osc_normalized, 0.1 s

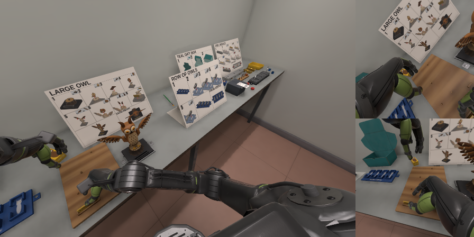R 339 199 71, -20 68 -71, 96 27 -1, 10, tips 15 29 125, 15 65 126, 6 43 74, -10 40 67, -22 39 60. L 466 263 153, 0 -1 -100, -100 0 0, 41, tips 15 -19 124, 24 -75 125, 6 -75 125, -10 -41 66, -22 -39 59. Base. Camera 99 -29 552, 68 -27 -68, -37 -93 0

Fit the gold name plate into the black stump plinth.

[-0.002, 0.003, 0.001, -0.002, -0.004, 0.001, 0.79, 0.000, 0.000, 0.000, 0.000, 0.000, 0.000, 0.000, 0.000, 0.000, 0.000, 0.000, 0.000, 0.000, 0.000, 0.000, -0.001, 0.001, -0.003, 0.000, 0.000, 0.000, 0.13, 0.000, 0.000, 0.000, 0.000, 0.000, 0.000, 0.000, 0.000, 0.000, 0.000, 0.000, 0.000, 0.000, 0.000, 0.000, 0.000, 0.000, 0.000]
